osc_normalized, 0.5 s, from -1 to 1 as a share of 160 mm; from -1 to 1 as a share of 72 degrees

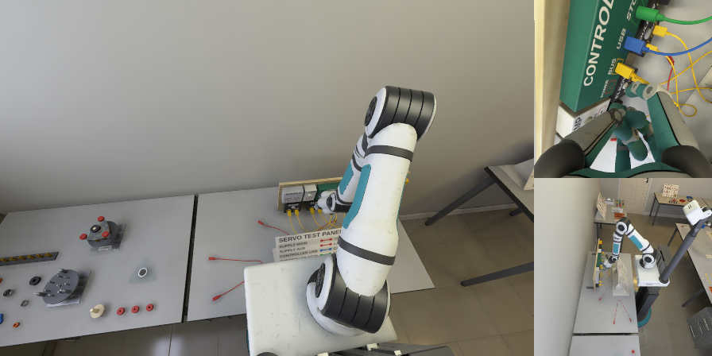R 480 -172 995, 50 -11 -86, -69 56 -47, 27, tips 0 32 87, 19 -7 147, -8 -8 125, -12 17 147, 18 4 102. Base. Camera 16 175 1875, 59 -9 -80, -14 -99 0

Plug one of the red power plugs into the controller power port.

[-0.042, 0.467, 0.103, 0.007, 0.006, 0.060, 0.60, 0.000, 0.000, 0.000, 0.000, 0.000, 0.000, 0.000, 0.000, 0.000, 0.000, 0.000, 0.000, 0.000, 0.000, 0.000, 0.000, 0.000, 0.000]
